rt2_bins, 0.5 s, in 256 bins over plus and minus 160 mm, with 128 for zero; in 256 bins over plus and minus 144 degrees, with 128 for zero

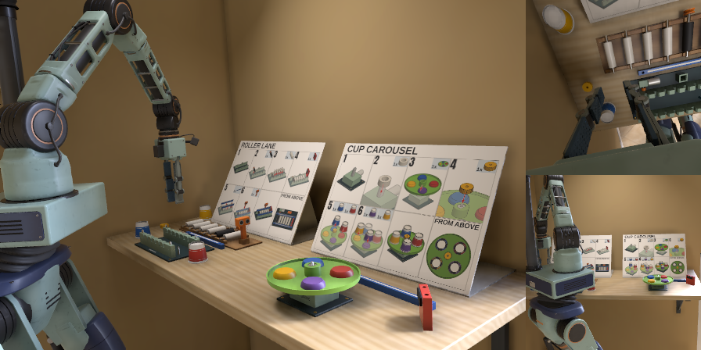R 179 494 918, 0 -1 -100, 69 -72 1, 41. Base. Camera 576 -923 1171, -8 99 -14, 100 7 -7

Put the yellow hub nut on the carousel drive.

0 87 163 96 128 128 125 180 128 128 128
